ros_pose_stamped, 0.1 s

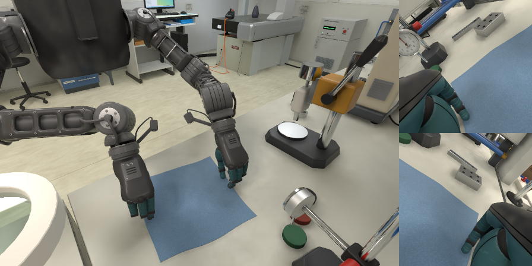R 664 -103 15, 1 0 -100, 97 -23 1, 12, tips 15 27 124, 15 65 125, 6 44 74, -10 40 66. L 717 110 15, 0 0 -100, -97 24 0, 12, tips 15 -28 124, 15 -65 125, 6 -44 74, -10 -40 66. Camera 985 -206 450, -64 52 -57, 63 78 0
right_pose: {position: {x: 0.6637, y: -0.1031, z: 0.0151}, orientation: {x: 0.785, y: 0.619, z: 0.006, w: 0.001}}
right_gripper: {position: 0.0121}
right_thumb: {thumb_x: 0.0150, thumb_y: 0.0274, thumb_z: 0.1240}
right_index: {index_x: 0.0152, index_y: 0.0652, index_z: 0.1253}
right_middle: {middle_x: 0.0062, middle_y: 0.0438, middle_z: 0.0744}
right_ring: {ring_x: -0.0102, ring_y: 0.0401, ring_z: 0.0660}
left_pose: {position: {x: 0.7172, y: 0.1097, z: 0.0148}, orientation: {x: -0.615, y: 0.788, z: -0.003, w: 0.000}}
left_gripper: {position: 0.0116}
left_thumb: {thumb_x: 0.0152, thumb_y: -0.0278, thumb_z: 0.1240}
left_index: {index_x: 0.0153, index_y: -0.0649, index_z: 0.1249}
left_middle: {middle_x: 0.0064, middle_y: -0.0438, middle_z: 0.0743}
left_ring: {ring_x: -0.0099, ring_y: -0.0404, ring_z: 0.0661}

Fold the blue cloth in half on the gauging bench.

right_pose: {position: {x: 0.6622, y: -0.1037, z: 0.0187}, orientation: {x: 0.785, y: 0.620, z: 0.005, w: 0.001}}
right_gripper: {position: 0.0118}
right_thumb: {thumb_x: 0.0150, thumb_y: 0.0283, thumb_z: 0.1250}
right_index: {index_x: 0.0155, index_y: 0.0653, index_z: 0.1251}
right_middle: {middle_x: 0.0061, middle_y: 0.0437, middle_z: 0.0746}
right_ring: {ring_x: -0.0102, ring_y: 0.0404, ring_z: 0.0665}
left_pose: {position: {x: 0.7151, y: 0.1101, z: 0.0188}, orientation: {x: -0.615, y: 0.788, z: -0.001, w: -0.001}}
left_gripper: {position: 0.0112}
left_thumb: {thumb_x: 0.0152, thumb_y: -0.0298, thumb_z: 0.1245}
left_index: {index_x: 0.0153, index_y: -0.0654, index_z: 0.1254}
left_middle: {middle_x: 0.0063, middle_y: -0.0438, middle_z: 0.0736}
left_ring: {ring_x: -0.0099, ring_y: -0.0404, ring_z: 0.0662}
